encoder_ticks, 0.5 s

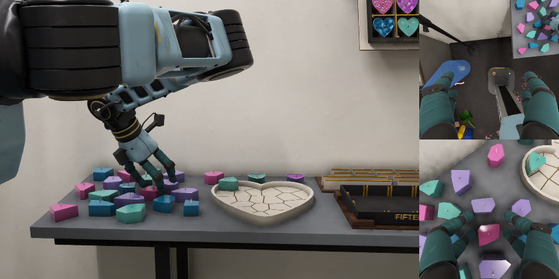R joints 91 28 -111 92 -120 77 18, 567 -157 891, 41 -28 -87, -57 -82 0, 49, tips 19 -33 131, 19 32 131, -19 32 131, -19 -33 131. L joints 127 60 -77 125 -58 110 -18, 323 201 1214, 20 0 -98, 0 -100 0, 112, tips 19 66 131, 19 -66 131, -19 -66 131, -19 66 131. Torso joints 703. Base. Camera -357 -456 1197, 96 18 -22, 19 -98 -1
3087,2363,788,3097,683,2924,2247,49,19,-33,131,19,32,131,-19,32,131,-19,-33,131,3494,2733,1174,3473,1393,3300,1845,112,19,66,131,19,-66,131,-19,-66,131,-19,66,131,703,0,0,2048

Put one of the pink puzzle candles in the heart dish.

3080,2362,785,3095,675,2918,2252,50,19,-33,131,19,33,131,-19,25,131,-19,-26,131,3494,2734,1174,3474,1393,3300,1845,112,19,66,131,19,-66,131,-19,-66,131,-19,66,131,703,0,0,2048
